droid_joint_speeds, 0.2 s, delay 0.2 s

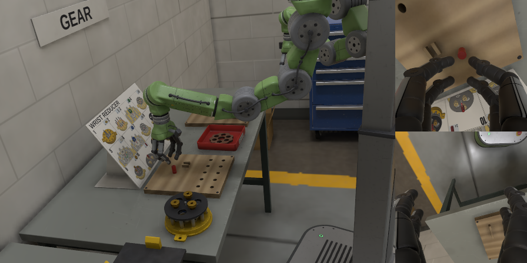R joints 31 -37 92 63 105 165 -16, 377 -372 144, 0 0 -100, 0 100 0, 126, tips 18 -74 147, 18 74 147, -18 74 147, -18 -74 147. L joints 27 15 39 53 128 138 -1, 533 423 61, 0 0 -100, 20 98 0, 20, tips 19 18 147, 18 -18 147, -18 -18 147, -18 18 147. Torso joints 768. Base. Camera -330 1333 761, 55 -71 -44, -82 -56 -14

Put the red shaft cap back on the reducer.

[0.00, -0.06, 0.20, -0.13, -0.03, 0.03, -0.03, 0.00, 0.000, 0.000, 0.000, 0.000, 0.000, 0.000, 0.000, 0.000, 0.000, 0.000, 0.000, 0.000, 0.01, 0.07, -0.24, 0.07, 0.13, -0.18, 0.12, 0.85, 0.000, 0.000, 0.000, 0.000, 0.000, 0.000, 0.000, 0.000, 0.000, 0.000, 0.000, 0.000, -0.031, 0.000, 0.000, 0.00]
